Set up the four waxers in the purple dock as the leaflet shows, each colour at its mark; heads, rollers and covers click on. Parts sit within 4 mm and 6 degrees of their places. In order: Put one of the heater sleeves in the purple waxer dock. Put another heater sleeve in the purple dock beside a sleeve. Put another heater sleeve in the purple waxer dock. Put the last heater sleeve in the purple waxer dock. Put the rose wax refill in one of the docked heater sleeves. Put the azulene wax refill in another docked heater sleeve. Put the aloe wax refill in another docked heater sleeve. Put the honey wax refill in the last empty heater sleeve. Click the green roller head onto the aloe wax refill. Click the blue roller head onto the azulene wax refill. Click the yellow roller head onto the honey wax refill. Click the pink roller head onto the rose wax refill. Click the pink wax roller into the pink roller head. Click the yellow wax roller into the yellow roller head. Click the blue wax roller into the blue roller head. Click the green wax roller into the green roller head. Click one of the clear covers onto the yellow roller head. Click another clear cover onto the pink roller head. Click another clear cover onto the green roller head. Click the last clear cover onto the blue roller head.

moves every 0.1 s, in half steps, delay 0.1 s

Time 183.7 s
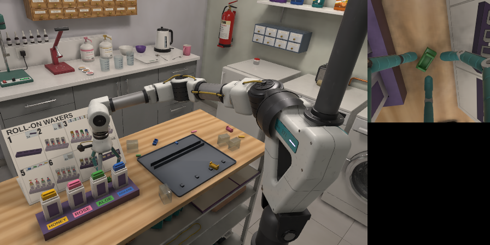C529 R429695469500600500497500600045t500471699i525514699m475514699e508605508

R501510499
R501508499
hold
R503502497
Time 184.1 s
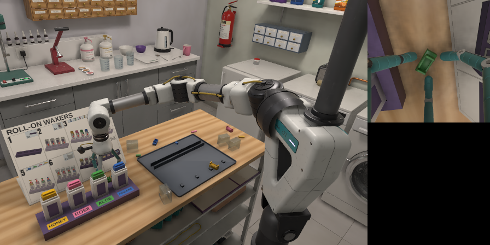C529 R429698469500600500497500600045t500471699i525514699m475514699e508606507

R504502498
R504502498
R503502500
R501502499
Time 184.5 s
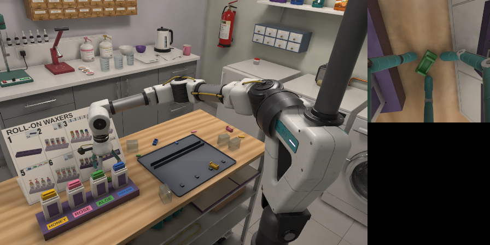C529 R429699469500600500497500600045t500471699i525514699m475514699e508606507

R503502497
hold
R503496500i501500501
hold
Ri502500501
R503498497
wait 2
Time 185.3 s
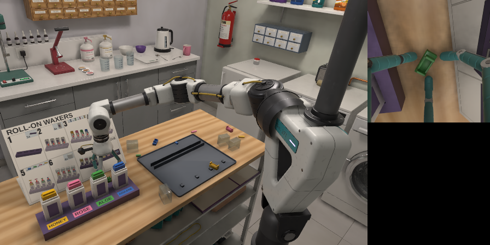C529 R429699469500600500497500600045t500471699i525514700m475514699e508606507

Rt500504500i496498500m503498500
R503496497
Rt500504500m503498500
Rt500504500i496497500m503498500
Rt500504500i496497500m503498500
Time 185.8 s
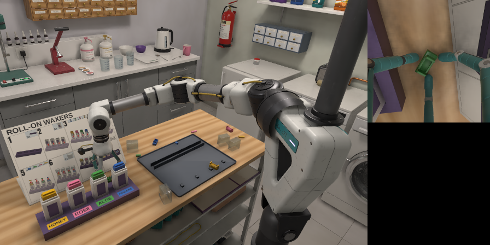C529 R429699469500600500497500600038t500475699i522513700m478513699e508606507

Rt500504500i496497500m503498500
Rt500504500i495498500m503498501
Rt500504500i495498500m503498501
Rt500499500i499500500m504498500
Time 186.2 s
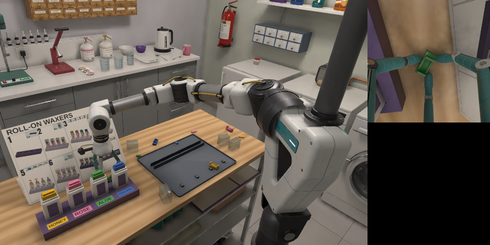C529 R429699469500600500497500600029t500479699i517510700m481511699e508606507

Rm505497500
Rt500501499i499498499m501499499
Rt500507499i493495498m505497498
Rt500511497i488492496m510494496
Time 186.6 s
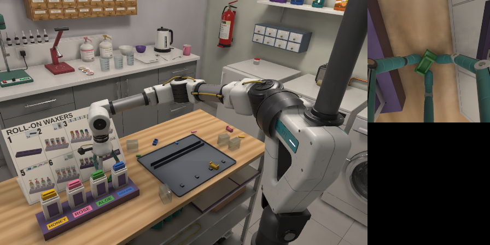C529 R429699469500600500497500600026t500478699i516510700m485509700e508606507

Rt500511497i487492495m512492495
Rt500511497i490492496m509493497
Ri495493498m506492498
Ri498493499m504492498
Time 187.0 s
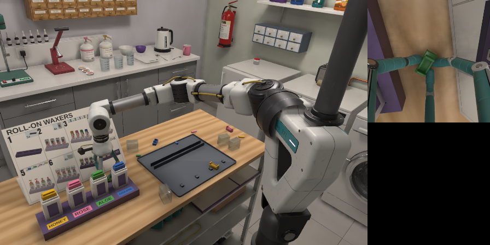C529 R429699469500600500497500600017t500480699i508508697m490509698e508606507

Rm504491497
hold
hold
R503478500i498492498m503491498
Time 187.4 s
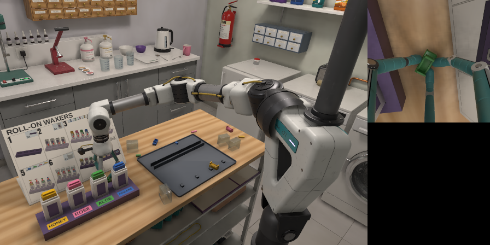C529 R429699469500600500497500600017t500480699i508508698m490508698e508606507

R504454498
R503420497499498501500
R501398496499494501500i499493499m503490498
R501388496500484500500
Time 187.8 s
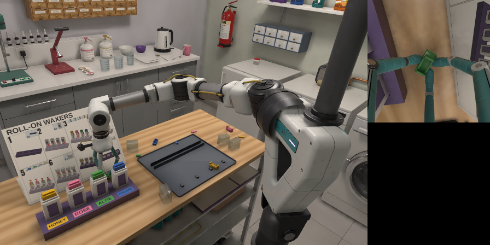C529 R429692469500600500496500600017t500480699i508507698m489508698e508604509

R503388494500474500500i494494497m507494497
R502390491500468500500
R502394489500464500500
R504412477499464499500
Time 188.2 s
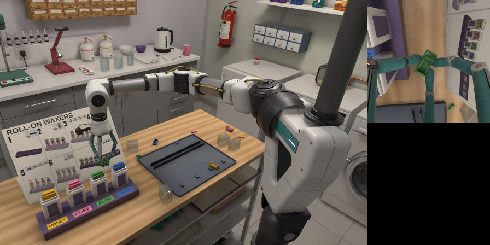C529 R429672468499600499483500599017t500480699i508508698m490508698e509597511

R505434462496462499500
R506456449496462499500
R507468444494462497500
R507472439494464497500
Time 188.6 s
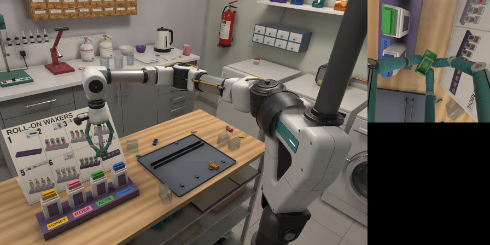C529 R430659463500600497460502592016t500480699i508508698m490508698e507593510

R507476436493466499500
R508488434494472500500
R509502436496480499500i496492497m505492497
R510514444
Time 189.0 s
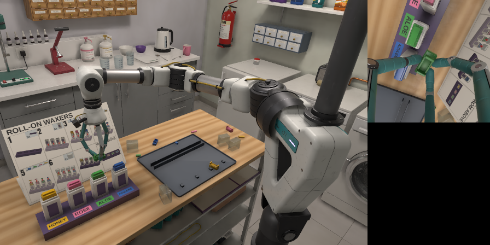C529 R431656451502600494442506581016t500480699i508508698m490508698e503592506

R509520454i495494497m506494497
R506518470500498500500
R505514480
hold
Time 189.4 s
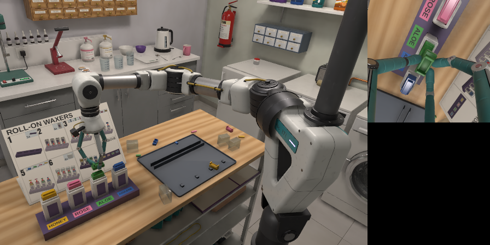C529 R432659443503600493438507578016t500480699i508508697m490508698e500594502

R503504494
hold
hold
hold
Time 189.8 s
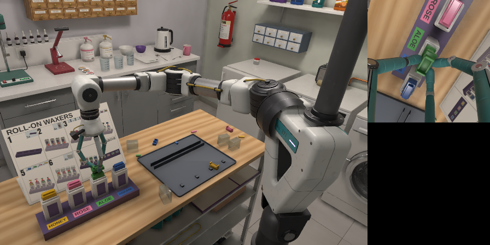C529 R432660442503600493438507578016t500480699i508508697m491509698e500595502

R503498497
R501500496501500501500
R503500494501498501500
R503500494503498500500
R503500494
hold
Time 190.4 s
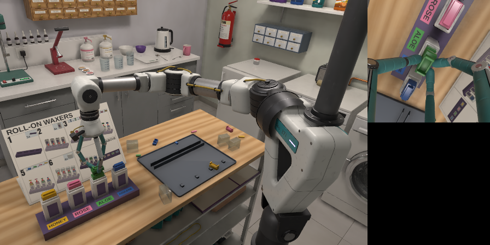C529 R432661441502600494437506577016t500480699i508508697m491509698e500595501

hold
R503498497
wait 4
R501500499i495493498m505493498
hold
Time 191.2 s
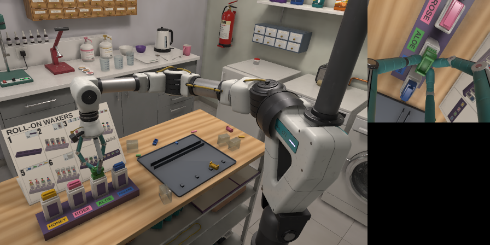C529 R432661441503600494437506577016t500480699i508508697m491509698e499595501

R503502497
hold
R504502498
hold
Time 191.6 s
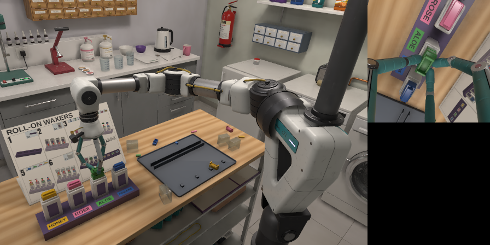C529 R432662441503600494437506577016t500480699i507508698m490509698e499595501

R503502500
R503502497
R503502497
R503502497
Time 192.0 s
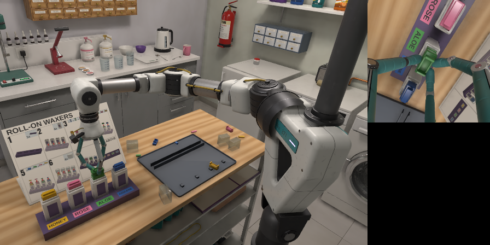C529 R432662441503600494437506577016t500480699i507508698m490509698e499596501

R503504500
hold
R503504500
hold
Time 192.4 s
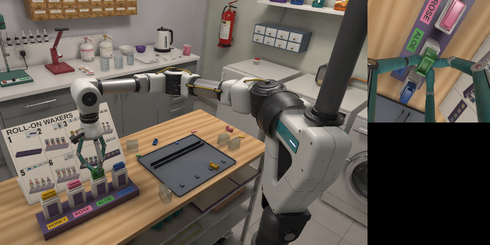C529 R432663441503600494437506577016t500480699i507508698m490509698e499596501

R504506498
Rm505492497
R501498499
R501496499
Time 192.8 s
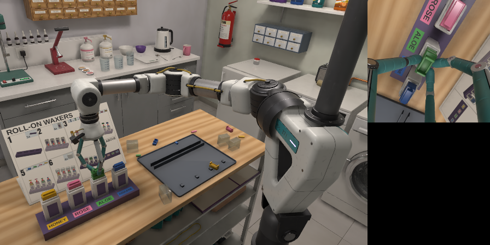C529 R432663441503600494437506577016t500480699i507508698m491509698e499596501

hold
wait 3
Rt500511497i495492497m505491497
Rt500518494i486487493m514486493
R504498498t500526490i478482487m522482488
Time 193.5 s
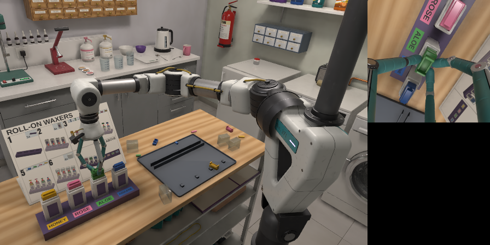C529 R432663441503600494437506577016t500480699i507508698m491508698e499596501

Ri478482487m522482488
Rt500527490i481481489m520482489
Rt500526491i482480489m519481489
R501498499
R501500499
R501502499i483479489m519480489
hold
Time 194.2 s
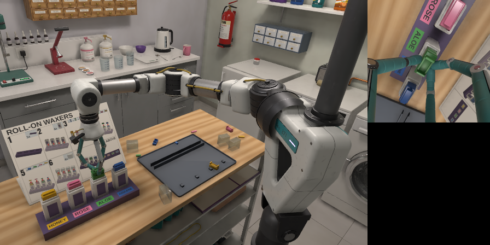C529 R432663441503600494437506577012t500481699i503508696m494508697e499596501

R503504500
R503506497
Ri484478489m518480489
R503508497
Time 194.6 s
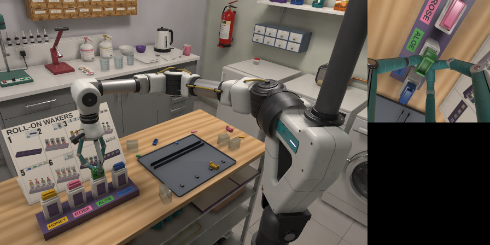C529 R432663441503600494437506577012t500481699i503508696m494508697e499596501

hold
R501508499i485478490m517480490
R503510500
hold
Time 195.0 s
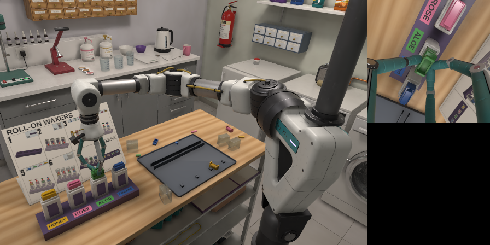C529 R431664441503600494437506577012t500481699i503508696m494507697e499596501

R501512499
R503510497i486477490m516480490
R503510497
hold
R503512497t500527490i487477490
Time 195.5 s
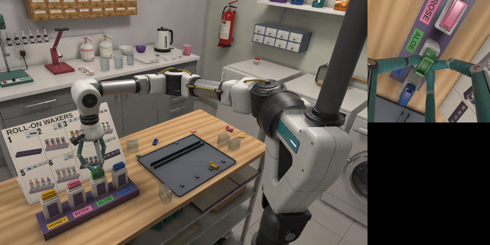C529 R431664441502600494437506577012t500480699i503507696m494507696e499597500

R503514497i488477490m515480491
hold
R504514498501498499500
hold
R503514497i489477491m514481492
hold
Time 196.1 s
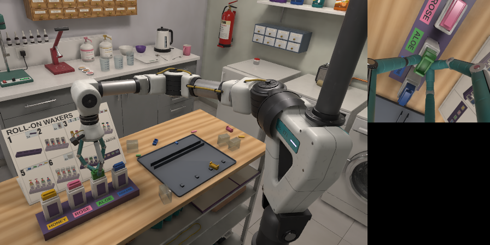C529 R431664441503600494436506577012t500480699i503507696m494507696e499597500

hold
R504512498i490476491m513481492
R504510498
R504506498
R504504498
R504502498i491476492
R504498498
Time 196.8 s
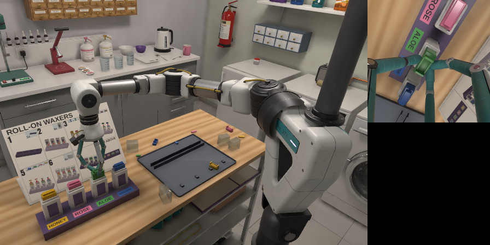C529 R431664441503600494436506577012t500480699i503507696m494506696e499597500

R504496498i492475492m512481493
R506494497
hold
Ri479484488m521485488
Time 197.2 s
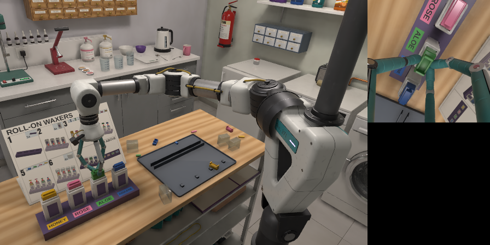C529 R432664441503600495436506577012t500479699i504506697m494506697e499596500

hold
hold
Rt500526491m520483488
R501496499
hold
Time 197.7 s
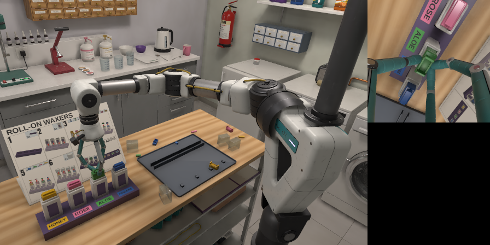C529 R432664441503600495436506577012t500481699i503508697m495508697e499596500

hold
R503496497
Rt500520494i485487492m516487492
Rt500507499i495495498m505496498
Rt500499500i501500500m499500500
Rt500499500i501501500m499501500
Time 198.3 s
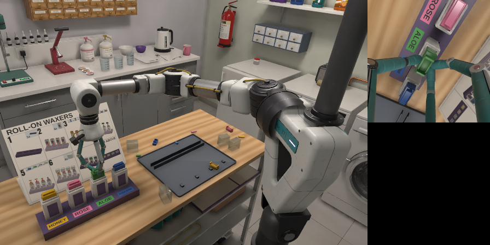C529 R432664441503600495436506577013t500480699i504508697m495508697e499596500

Rt500499500i501501500m499501500
Rt500499500i502501500m499501500
Rt500494499i507503500m493503500
Rt500488500i517506501m484506501
Rt500491501i516505502m485505502
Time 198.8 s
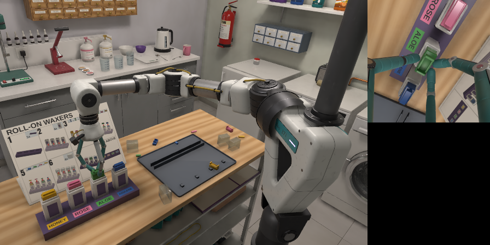C529 R432664441503600495436506577025t500474699i510511697m489511697e499596500

Rt500497501i512503502m490503502
Rt500503500m496500501
Rm498500500
Ri501500500
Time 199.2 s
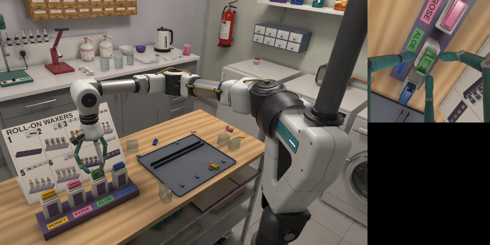C529 R432664441503600495436506577046t500469700i524515700m476515700e499596500

Rm499500500
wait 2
R503478500501502501500
R504458501501504501500
R511442512503510503500
R517444526506520503500
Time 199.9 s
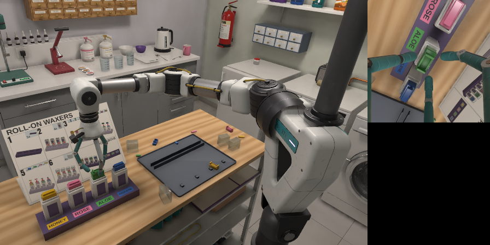C529 R432661441503600495437506578046t500470699i525515700m475515699e499595501

R526454543507530504500
R533470554509536502500
R537484560506538503500
R539494565503540500500
